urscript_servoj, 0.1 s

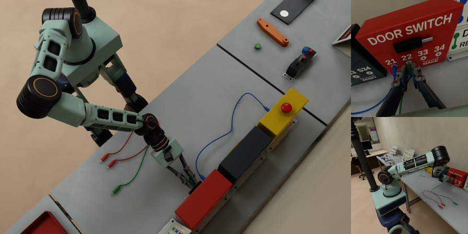R joints 46 69 49 112 -163 44 -60, 685 -53 71, 81 -4 -59, -4 -100 0, 11. Torso joints 399. Base. Camera 823 -237 1174, -30 28 -91, 73 69 -3
servoj([0.8009, 1.2060, 0.8488, 1.9582, -2.8362, 0.7631, -1.0521])
rq_move(234)
set_torso([0.399])
set_base([0.000, 0.000, 0.0000])

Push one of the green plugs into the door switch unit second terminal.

servoj([0.7847, 1.2096, 0.8439, 1.9214, -2.8264, 0.7439, -1.0583])
rq_move(255)
set_base([0.000, 0.000, -0.0001])
